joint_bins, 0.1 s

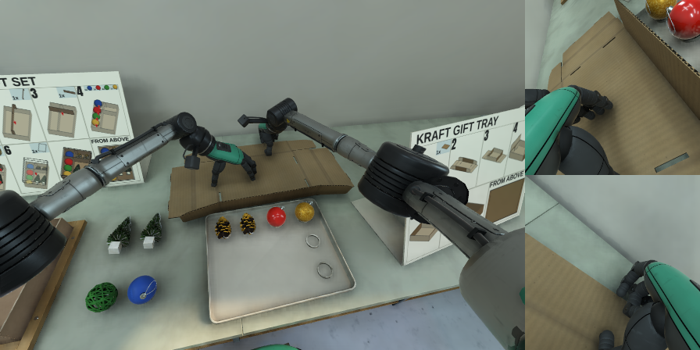R joints 74 19 -67 43 -131 52 -153, 723 -188 -2, -4 0 -100, 100 -1 -4, 29, tips 16 17 106, 16 78 108, 6 44 74, -10 40 66, -22 39 59. L joints 76 9 -74 51 99 -61 -59, 580 -57 15, 1 -4 -100, -2 100 -4, 96, tips 15 12 123, 21 -103 125, 4 -105 125, -12 -104 122, -28 -101 104. Torso joints 231. Base. Head -14 38. Camera 140 -20 484, 67 -19 -71, -24 -97 3

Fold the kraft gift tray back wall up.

128 128 128 128 128 128 128 37 128 128 128 128 128 128 128 128 128 128 128 128 128 128 128 128 128 128 128 128 128 128 228 128 128 128 128 128 128 128 128 128 128 128 128 128 128 128 128 128 128 128 128 128
